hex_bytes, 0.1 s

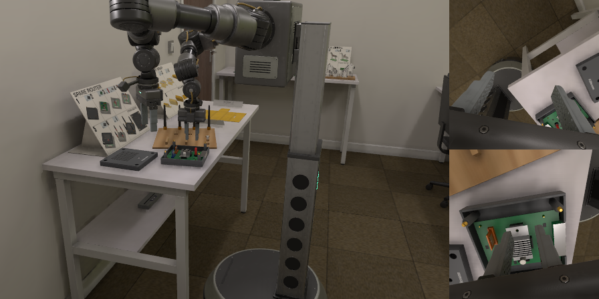R -126 513 1568, 0 100 0, 100 0 -6, 30. L -238 358 1220, -1 100 0, -48 0 88, 80. Base. Camera 596, 1 34 94, 100 -2 0

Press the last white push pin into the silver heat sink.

9378588028007FF7C8B91800800800800800800461800800800
